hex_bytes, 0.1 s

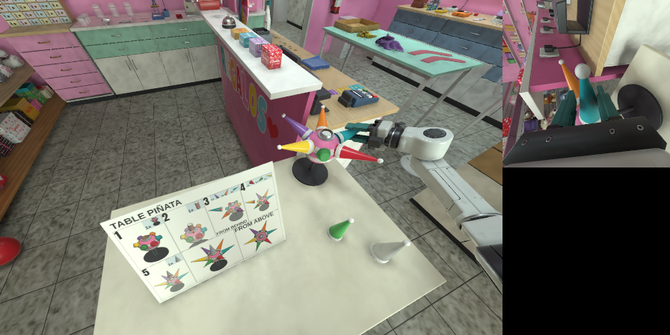R 380 423 508, -66 36 66, 37 92 -13, 39. Base. Head -20 52. Camera 1400, 0 79 62, 100 0 0

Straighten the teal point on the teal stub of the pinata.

8008008008008008009E5800800800800800
